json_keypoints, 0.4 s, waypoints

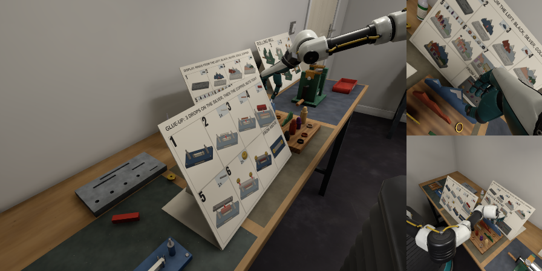R 471 -534 1010, 0 0 -100, 100 -7 0, 26, tips 15 26 124, 21 67 126, 4 67 125, -12 68 122, -27 70 109. Base. Camera 309 326 1345, 40 -75 -52, -89 -45 -4
{"arm": {"points": [470.9, -534.3, 1130.5, 447.9, -532.7, 1010.5, 493.7, -535.9, 1010.4], "thumb": [15.0, 26.4, 124.2], "index": [20.9, 67.4, 125.8], "middle": [4.1, 67.2, 125.5], "ring": [-12.4, 68.1, 121.7], "little": [-27.4, 70.2, 109.4]}, "base": [0.0, 0.0, 0.000]}

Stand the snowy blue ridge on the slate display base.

{"arm": {"points": [470.8, -532.9, 1056.1, 447.5, -531.4, 936.1, 493.5, -534.2, 936.0], "thumb": [14.7, 25.7, 124.9], "index": [20.9, 66.7, 125.4], "middle": [4.1, 67.8, 125.7], "ring": [-12.5, 68.4, 121.8], "little": [-27.3, 70.2, 109.3]}, "base": [0.0, 0.1, 0.001]}
